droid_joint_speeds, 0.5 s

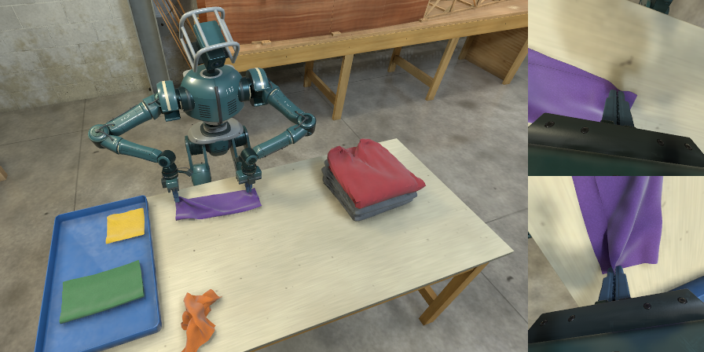R joints 58 72 -82 131 -125 74 -25, 361 -271 842, 24 -1 -97, 97 -3 24, 2. L joints 77 28 -100 108 -105 76 -93, 382 63 819, -1 -4 -100, -8 100 -4, 2. Torso joints 385. Base. Camera 1403 -184 1938, -68 22 -70, 30 95 0

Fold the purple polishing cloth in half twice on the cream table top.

[0.02, 0.01, 0.02, 0.01, 0.03, 0.02, -0.01, 0.96, 0.09, 0.08, 0.06, 0.07, 0.10, 0.07, -0.04, 0.99, 0.000, 0.000, 0.000, 0.000]
